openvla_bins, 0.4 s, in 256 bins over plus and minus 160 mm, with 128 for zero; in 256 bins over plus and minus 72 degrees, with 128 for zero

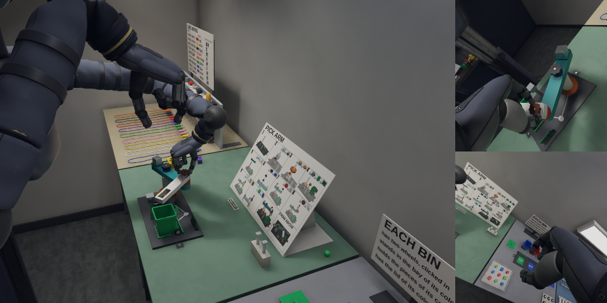R -114 -58 603, -1 88 47, 93 -16 33, 23, tips 14 21 124, 15 74 125, 6 43 74, -10 40 66, -21 39 59. L -145 63 1157, -1 89 46, 100 0 3, 11, tips 16 -28 125, 16 -64 126, 7 -45 62, -10 -43 56, -22 -42 51. Base. Camera 788, 1 -88 -47

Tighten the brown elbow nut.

128 128 128 128 128 128 62 128 128 128 128 128 128 128 128 128 128 128 128 128 128 128 128 128 128 128 128 128 51 127 133 128 128 122 128 128 129 132 128 129 131 128 129 131 128 128 128
